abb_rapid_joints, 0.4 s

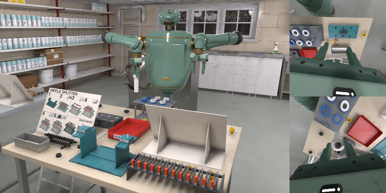R joints 105 42 -104 113 -112 98 -82, 401 -170 339, 0 0 -100, 85 53 0, 41. L joints 111 57 -104 119 134 -106 69, 381 251 375, 0 0 -100, 42 91 0, 58. Torso joints 514. Base. Camera 2051 271 663, -94 -22 -27, -23 97 1
T_ROB_R: MoveAbsJ [105.2,41.5,-104.5,113.3,-112.4,97.7,-81.8], vmax, fine, tool0;
T_ROB_R: g_MoveTo 40.8;
T_ROB_L: MoveAbsJ [110.9,56.9,-103.9,119.0,133.9,-105.7,69.0], vmax, fine, tool0;
T_ROB_L: g_MoveTo 57.7;
Set_torso [513.6];
Set_base [0.0,0.0,0.0];

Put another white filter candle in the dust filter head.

T_ROB_R: MoveAbsJ [100.9,34.4,-103.3,115.0,-114.8,95.2,-71.4], vmax, fine, tool0;
T_ROB_R: g_MoveTo 34.9;
